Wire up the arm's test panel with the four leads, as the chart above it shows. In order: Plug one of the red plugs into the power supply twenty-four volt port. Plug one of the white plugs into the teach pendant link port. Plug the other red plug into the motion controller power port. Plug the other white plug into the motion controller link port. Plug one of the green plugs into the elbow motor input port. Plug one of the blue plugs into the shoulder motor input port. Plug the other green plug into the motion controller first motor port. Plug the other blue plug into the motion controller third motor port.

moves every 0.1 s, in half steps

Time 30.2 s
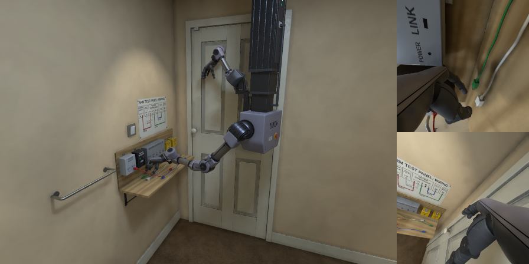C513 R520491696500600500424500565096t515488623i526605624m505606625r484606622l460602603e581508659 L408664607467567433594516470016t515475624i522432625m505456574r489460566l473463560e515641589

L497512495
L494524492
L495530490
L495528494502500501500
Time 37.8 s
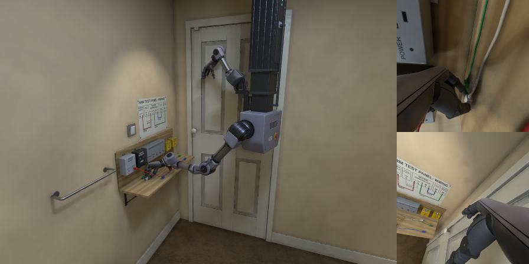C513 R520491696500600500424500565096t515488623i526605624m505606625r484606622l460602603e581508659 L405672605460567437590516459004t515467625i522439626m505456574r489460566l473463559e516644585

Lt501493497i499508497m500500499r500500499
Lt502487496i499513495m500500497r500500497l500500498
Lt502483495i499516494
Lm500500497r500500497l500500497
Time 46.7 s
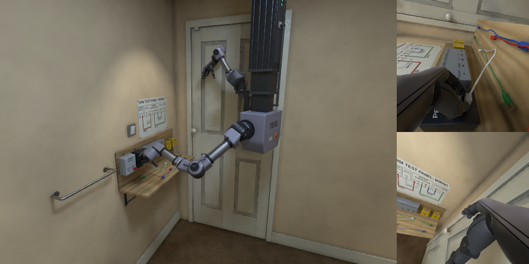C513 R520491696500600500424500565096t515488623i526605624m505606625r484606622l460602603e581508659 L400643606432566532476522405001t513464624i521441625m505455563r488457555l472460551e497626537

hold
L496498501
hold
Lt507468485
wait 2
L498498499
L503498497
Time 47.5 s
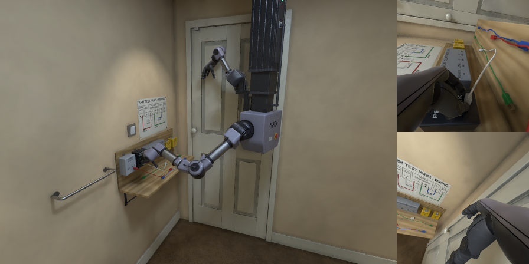C513 R520491696500600500424500565096t515488623i526605624m505606625r484606622l460602603e581508659 L400643606432566532476522405001t513464624i521441625m505455563r488457555l472460551e498626536

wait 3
Lt509468484
hold
hold
Rm500499500 L502498499
Rm500485500r501492501l500499501
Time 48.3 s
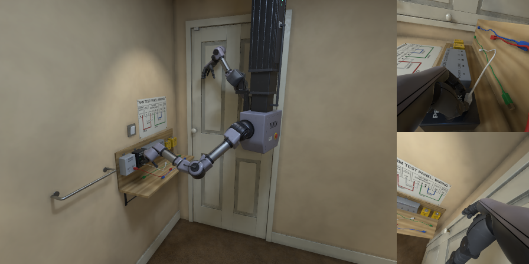C513 R520491696500600500424500565096t515488623i526605624m505606625r484606622l460602603e581508659 L400643606432566533476522405001t513464624i521441625m505455563r488457555l472460551e498626535

Rm500453485r503462496l504480506
Rm500445465r505438470l511449497
Ri500499500m500457453r504446450l512438470
Rm500482464r502472454l508459452
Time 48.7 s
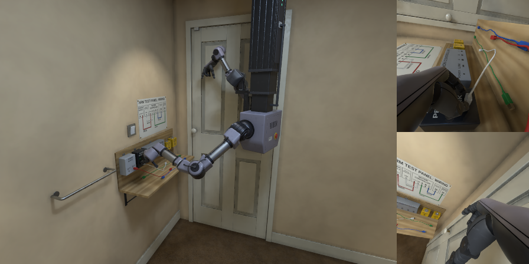C513 R520491696500600500424500565074t515488623i526605625m505549593r489545595l471551600e581508659 L400643606432566533476522405001t513464624i521441625m505455563r488457555l472460551e498626535

Rr500495473l502485463
Rm500499494l500499484
Rr500501495l500500495
Rt500503501i499493501l500501496
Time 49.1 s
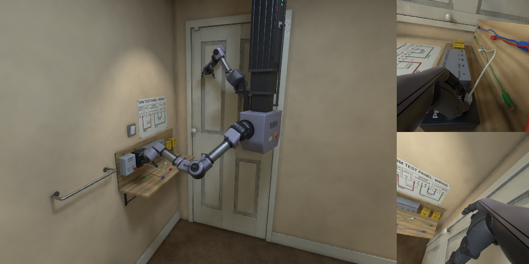C513 R520491696500600500424500565071t515488623i526604624m505544575r489540568l473536562e581508659 L400643606432566533476522405001t513464624i521441625m505455563r488457555l472460551e498626535

R502500501t500507501i499489501
R502498501t500510501i499487501
Rt500511500i499489500
Rt500510500i499489500
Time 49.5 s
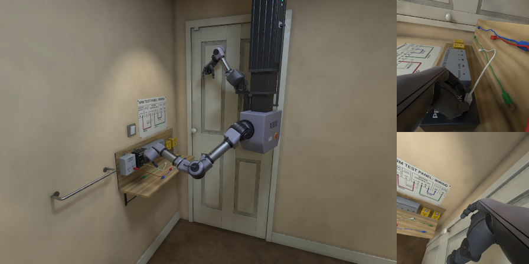C513 R520491696500600500424500565054t515498624i524590626m505544574r489540566l473538559e582507659 L400643606432566533476522405001t513464624i521441625m505455563r488457555l472460551e498626535

Rt500510500i499489500
Rt500511500i499489500
Rt500511500i499489500
Rt500511500i499489500
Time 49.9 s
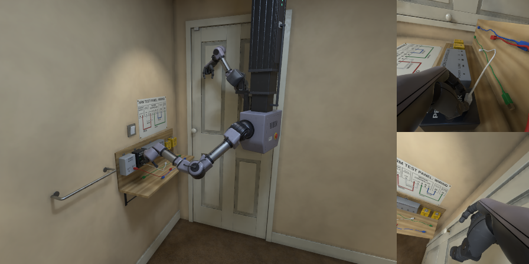C513 R520491696500600500424500565034t515511624i523576626m505544574r489540566l473538559e582507659 L400643606432566533476522405001t513464624i521441625m505455563r488457555l472460551e498626535

Rt500510500i500495500 Lt509471487i498530485
Rt500508500i500495500 Lt504486496i499514495
Rt500508500 L501498498t499500500i500500499
Rt500504499i499491498m500500499r500500499 L498498499t499501500i500500499
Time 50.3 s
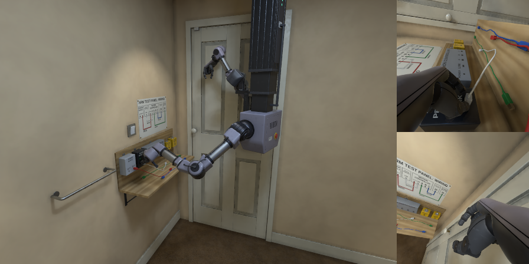C513 R520491696500600500424500565020t515521624i522569626m505544574r489540566l473538559e582507659 L400643606432566533476522405002t513465624i522440626m505455563r488457555l472460551e498626535

Rt500499500i500499500m500499500r500499500 Li500500499
Rt500501500 Lt500501500i500501500
Rt500506499i499495499 L498496499t500502500i500499500
Rt501522494i498479492m500500497r500500498l500500498 L505490497500498500500t501507499i501495500m500500502r500501502l500501501
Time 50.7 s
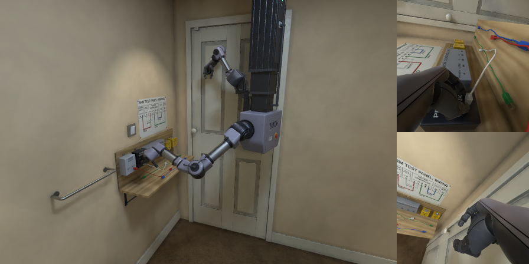C513 R520491696500600500424500565015t515524624i522566625m505543574r489540566l473538559e582507659 L400642606432566533476522405005t512467624i522438626m505455563r488457555l472460551e498626536

Rt500500501i500502500m500501500r500501500l500500501 L515482492498496499500t502509500i501492500m500501505r500501505l500501504
Rt500495502l500500501 L534468483498490499500t502507500m500500506r500501505l501502505
Rr500500501l500500501 L550454477497484497500i500498500m500500506r500501505l501502506
L564448475495478496500i500501500m500500506r500501505l500501504
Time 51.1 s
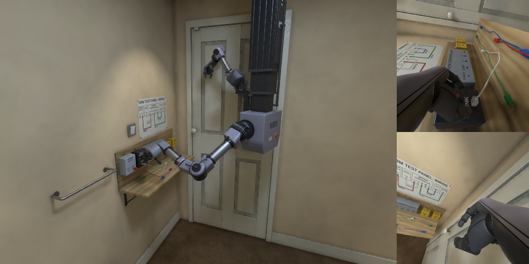C513 R520491696500600500424500565014t515526625i522567625m505544574r489540566l473537560e582507659 L406636602430567527483520404016t514475624i522431626m505456569r488458561l473462556e501624526

L571450479495472496500m500501505r500501505l500500503
L570468489497468497500r500501503
L563488498497466497500r500501502l500500501
R500500500 L556506502496464499500
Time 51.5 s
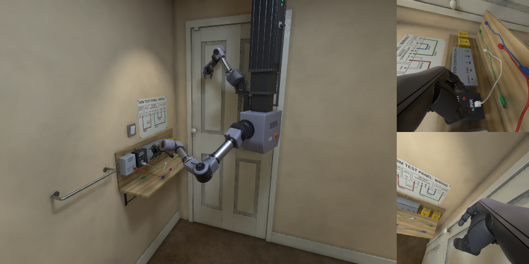C513 R520491696500600500424500565016t515525625i522568625m505544574r489540566l473538560e582507659 L420629599428569508505517402016t515475624i522432626m505457574r489460566l473462559e507620514

L552516501498462501500
L559520492499462502500
L565520484501462502500
L573512471503462505500
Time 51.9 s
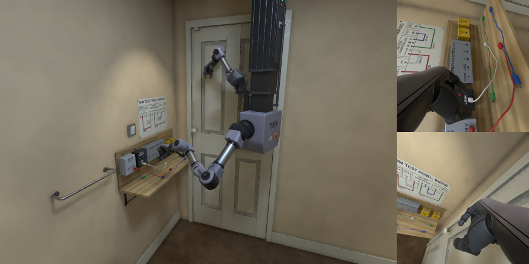C513 R520491696500600500424500565016t515525625i522568625m505544574r489540566l473538560e582507658 L432632597427568489530517406016t515475624i522432626m505457574r489460566l473462559e517635520

L578506462505464506500
L568502461505470506500
L549502468503478503500
L525504485502488501500
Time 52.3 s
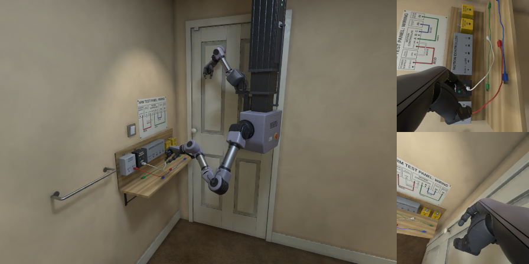C513 R520491696500600500424500565016t515525625i522568625m505544574r489540566l473538560e582507658 L446632589428566477548522415016t515475624i522432626m505457574r489460566l473462559e529642520

L509502492
hold
hold
hold
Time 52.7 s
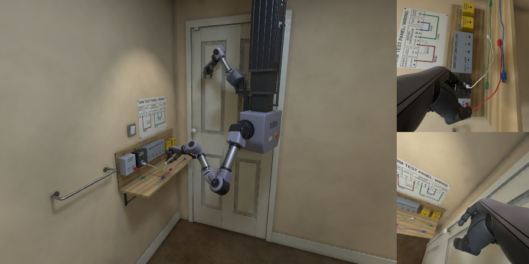C513 R520491696500600500424500565016t515525625i522568625m505544574r489540566l473538560e582507658 L447632588429566475550522416016t515475624i522432626m505457574r489460566l473462559e530642519

B500503504
B500511514
B500521527
B499531539
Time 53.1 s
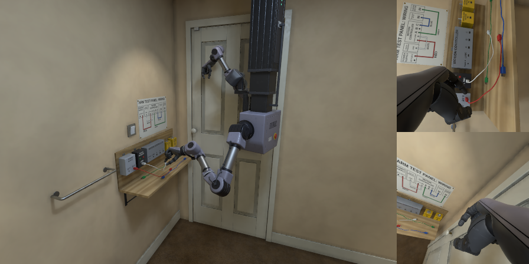C513 R514491690500600500422500562016t515525625i522568625m505544574r489540566l473538560e577507654 L445632580430566473553522418016t515475624i522432626m505457574r489460566l473462559e531643514

L499500498 B498540551
B498548561
B498554569
B497559575
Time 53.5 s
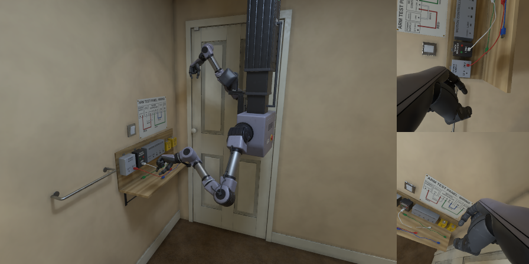C513 R489491658500600500412500548016t515525625i522568625m505544574r489540566l473538560e557507634 L439632538435566462565522428016t515475624i522432626m505457574r489460566l473462559e535642487

B496563579
B496564582
B496563580
B496560577
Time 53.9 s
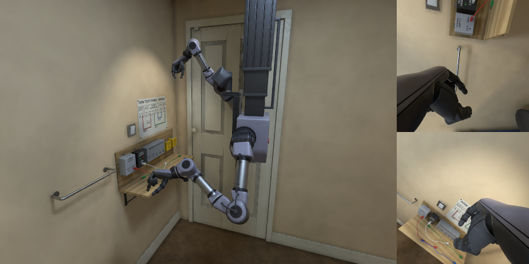C513 R464491608500600500404500527016t515525625i522568625m505544574r489540566l473538560e536507600 L442632480446566448580522444016t515475624i522432626m505457574r489460566l473462559e547642452

B497557572
B497550565
B498544557
B499537547
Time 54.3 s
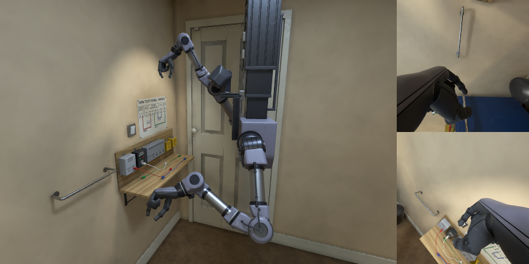C513 R452491563500600500400500508016t515525625i522568625m505544574r489540566l473538560e524507569 L456632433457566438589522461016t515475624i522432626m505457574r489460566l473462559e564642426

B500528535
B500517522
B500507510
hold
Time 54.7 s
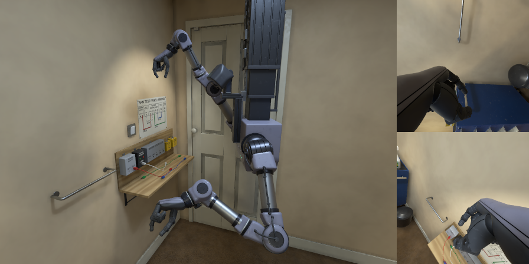C513 R450491545500600500400500501016t515525625i522568625m505544574r489540566l473538560e521507556 L463632415461566435592522468016t515475624i522432626m505457574r489460566l473462559e571642417

hold
hold
hold
hold
R498502501
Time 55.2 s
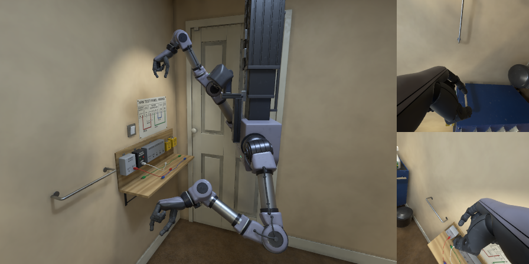C513 R450491546500600500400500501016t515525625i522568625m505544574r489540566l473538560e521507557 L463632416462566435592522468016t515475624i522432626m505457574r489460566l473462559e571643417

R488510507
R475520514502502499500
R463530520503504497500
R452540528503506497500e464526508
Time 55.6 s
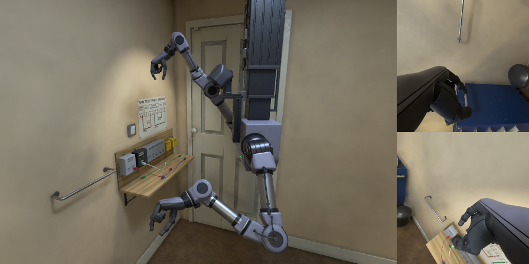C513 R445494548501600501400501502016t515525625i522568625m505544574r489540566l473537560e518509557 L463632416462566435592522468016t515475624i522432626m505457574r489460566l473462559e571643417

R439556536506508495500e449540510
R431570544507510496500e438554511
R427580549508510494500e438560513
R422596559510512493500e433572516
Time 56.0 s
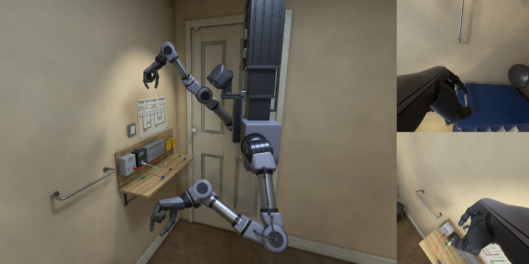C513 R432508557505600505400504508016t515525625i522568625m505544574r489540566l473538560e506519560 L463633416462566435592522468016t515475624i522432626m505457574r489460566l473462559e571643417

R423608565513512491500e433582516
R426622568513514491500e435594516
R432636574515514490500
R439650580519516487500
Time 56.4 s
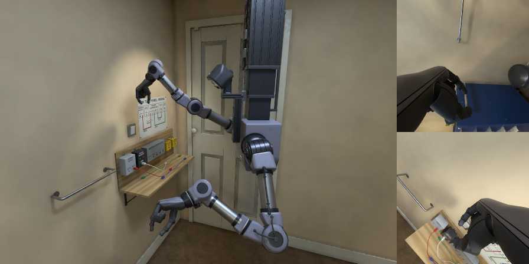C513 R417533572512598513402510519016t515525625i522568625m505544574r489540566l473538560e492538564 L463633416462566435592522468016t515475624i522432626m505457574r489460566l473462559e571643417

R453654582520516487500
R464662585521516485500
R478666587523516484500
R496662586526514483500
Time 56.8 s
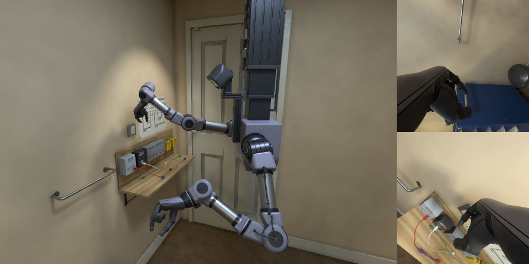C513 R410565590525594525407516532016t515525625i522568625m505544574r489540566l473538559e484564568 L463632416462566435592522468016t515475624i522432626m505457574r489460566l473462559e571643417

R509662584527514481500
R523658580528514481500
R536646577529512479500
R546634570527510479500
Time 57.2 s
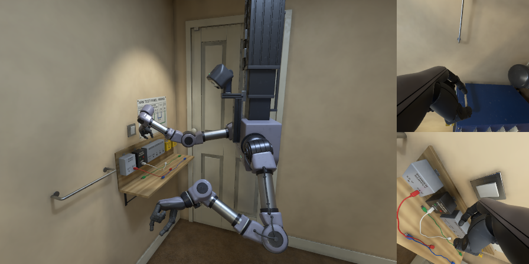C513 R415597607540583539413521544016t515525625i522568625m505544574r489540566l473538560e484592573 L463632416462566435592522468016t515475624i522432626m505457574r489460566l473462559e571643417

R552620565527508481500
R556608558527508481500
R556592550524506482500
R554580545522506483500
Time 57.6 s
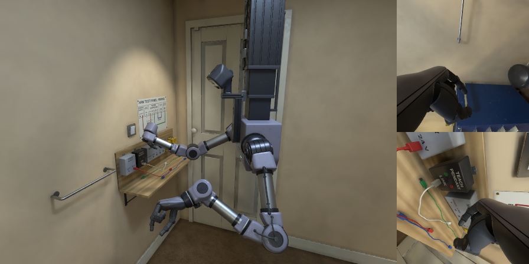C513 R427619620553568551418524553016t515525625i522568625m505544574r489540566l473538560e492614576 L463632416462566435592522468016t515475624i522432626m505457574r489460566l473462559e571643417

R551566538519504485500
R545552530517504486500
R539540522514502489500
R528530517510502493500
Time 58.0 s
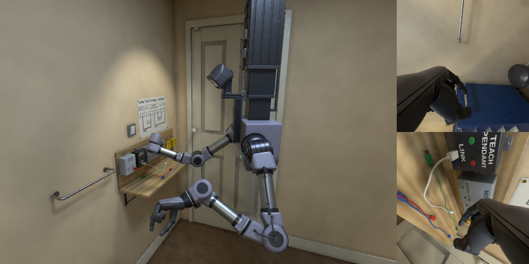C513 R437630627560557557422525558016t515525625i522568625m505544574r489540566l473538560e499626579 L463632416462566435592522468016t515475624i522432626m505457574r489460566l473462559e571643417

R519520512508502494500
R509508505
hold
R500500500
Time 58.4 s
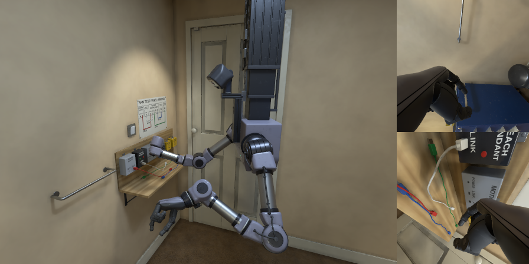C513 R440633628562553558423525559016t515525625i522568625m505544574r489540566l473538560e501629579 L463632416462566435592522468016t515475624i522432626m505457574r489460566l473462559e571643417

hold
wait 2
R501510504501496504500
R503522511502492509500
R507540519502488515500
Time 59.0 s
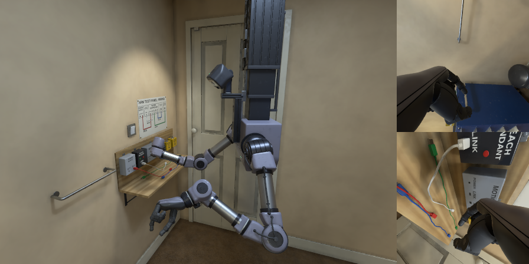C513 R440636630557555561420521556016t515525625i522568625m505544574r489540566l473538560e503631580 L463632416462566435592522468016t515475624i522432626m505457574r489460566l473462559e571643417

R507550525502484521500
R508560529501480525500
R509564534503478526500
R509566534502478528500
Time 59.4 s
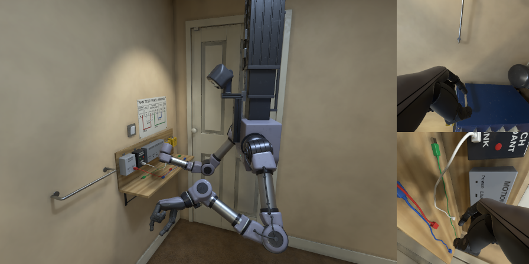C513 R441649637538562568411506545016t515525625i522568625m505544574r489540566l473538559e516643583 L463632416462566435592522468016t515475624i522432626m505457574r489460566l473462559e571643417

R509564534502480528500
R509562534501480525500
R507558531501480523500
R507548525503484520500
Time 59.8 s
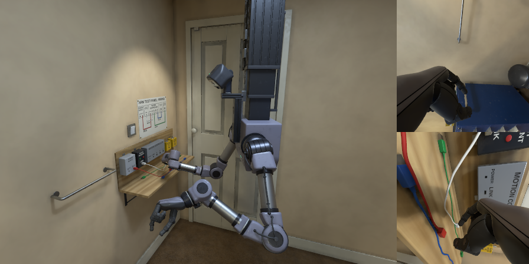C513 R441661643517566573406489532016t515525625i522568625m505544574r489540566l473538559e531652590 L463632416462566435592522468016t515475624i522432626m505457574r489460566l473462559e571643417

R506532516502490515500
R502516509500494508500
hold
hold
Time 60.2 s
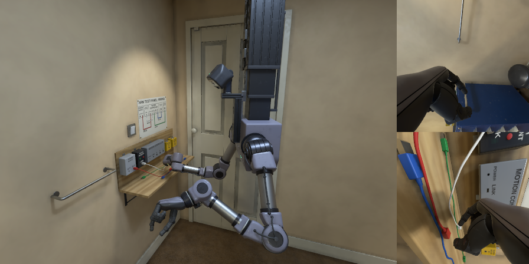C513 R442664645511567573405484528016t515525625i522568625m505544574r489540566l473538560e537654593 L463632416462566435592522468016t515475624i522432626m505457574r489460566l473462559e571643417

hold
hold
R501514502
R502526507
R504530507
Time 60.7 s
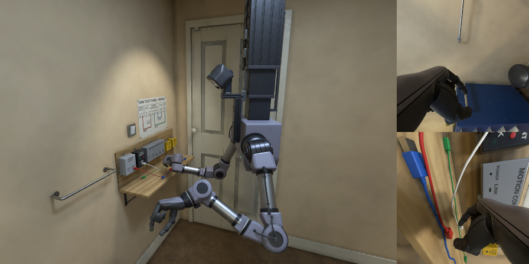C513 R442667645511567573405484528016t515525625i522568625m505544574r489540566l473538559e537654593 L463632416462566435592522468016t515475624i522432626m505457574r489460566l473462559e571643417

R502526507
R501522504
R499520502
R500512500
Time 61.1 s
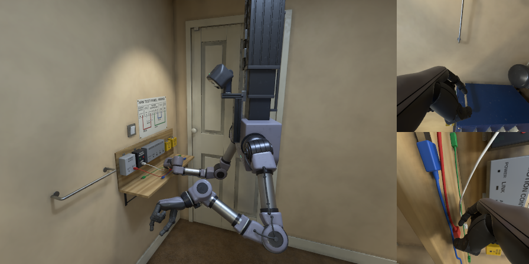C513 R442672646511567573405484529016t515525625i522568625m505544574r489540566l473538559e538655594 L463632416462566435592522468016t515475624i522432626m505457574r489460566l473462559e571643417

R500504500
hold
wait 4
R499498502
hold
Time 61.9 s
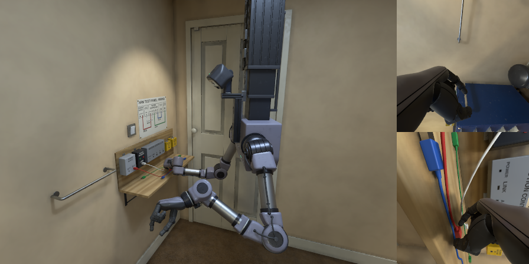C513 R442672647511567573405484528016t515525625i522568625m505544574r489540566l473538560e539655594 L463632416462566435592522468016t515475624i522432626m505457574r489460566l473462559e571643417

hold
hold
Rt500506500i500498501
Rt500507500i500496501
Rt500507500i500495500
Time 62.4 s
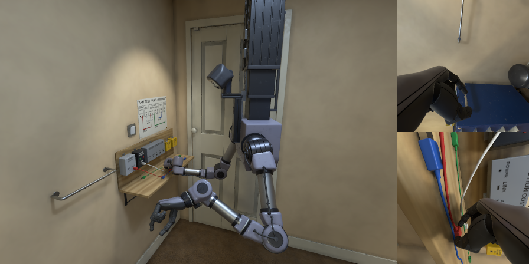C513 R442672647511567573405484528009t515530625i522565626m505544574r489540566l473538559e538655594 L463632416462566435592522468016t515475624i522432626m505457574r489460566l473462559e571643417

Rt500506500i500493500
Rt500505500i500493500
Rt500505500i500494500
Rt500505498i499494498
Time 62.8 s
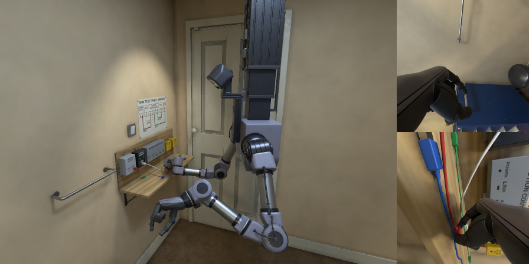C513 R442672647511567573405484528004t515534625i522561627m505544574r489540566l473538559e538655594 L463632416462566435592522468016t515475624i522432626m505457574r489460566l473462559e571643417

Rt501512497i499487496m500500498r500500498l500500499
Rt502518494i499482493m500500497r500500497l500500497
Rt502519494i498481493m500500497
Rm500500497r500500497
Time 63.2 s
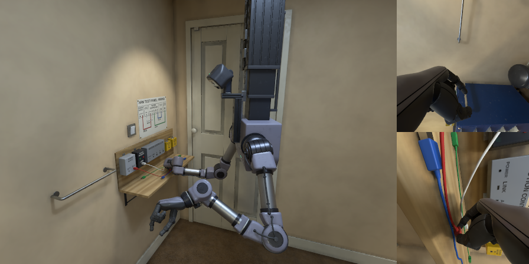C513 R442672647511567573405484528001t512535625i521559626m505544571r489540563l473538557e538655594 L463632416462566435592522468016t515475624i522432626m505457574r489460566l473462559e571643417

Rm500500497r500500497l500500498
Rt505518494m500500497l500500498
Rm500500497r500500497l500500498
Rm500500497l500500498
R499498498500498500500t506518494m500500497r500501497l500501498
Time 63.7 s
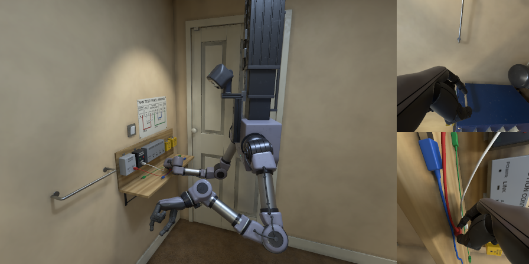C513 R442672647511567573405484528001t511535625i521558626m505544567r489540559l473538554e539655594 L463632416462566435592522468016t515475624i522432626m505457574r489460566l473462559e571643417

R495492494500492500500
R490482491499482502500m500500497r500501498l500501498
R485472487497472503500
R482468484497466503500
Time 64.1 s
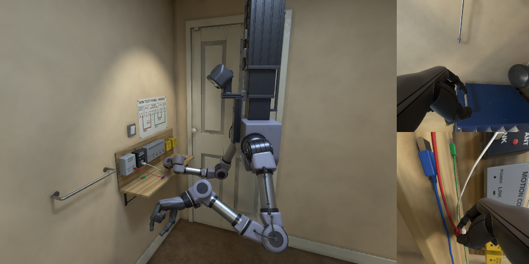C513 R440669645502568574403483517001t512535625i521559626m505544564r488541557l473539552e540655595 L463632416462566435592522468016t515475624i522432626m505457574r489460566l473462559e571643417

R480466484497464503500m500501499r500501499l500501499
R478464483497464503500
R478464483496462505500
R478464483496462505500
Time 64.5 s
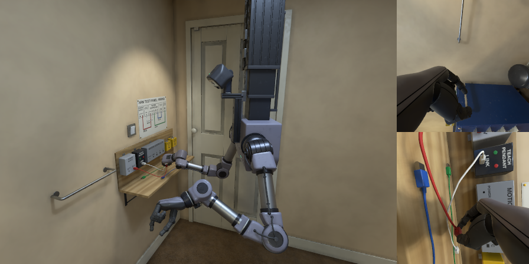C513 R434661641481569570402481492001t512535625i521559626m505545563r488542556l472540551e543655599 L463632416462566435592522468016t515475624i522432626m505457574r489460566l473462559e571643417

R478466483496464505500
R476462483496462505500
R476464483497462503500
R477464485497464503500
